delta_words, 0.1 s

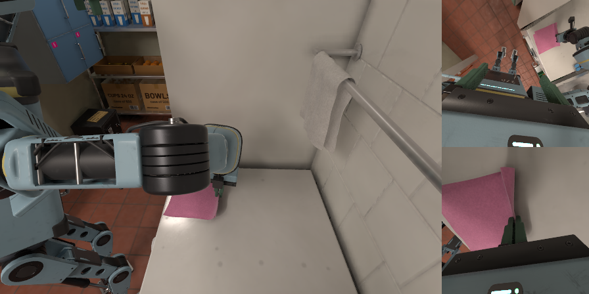R -13 601 474, -5 100 1, 98 5 -17, 2. L -321 72 618, 1 100 -1, 68 -1 -73, 110. Camera 633, -1 64 77, 100 1 0

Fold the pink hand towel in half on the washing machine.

R right 28 down 7 near 7 ccw 1 close 2 L right 0
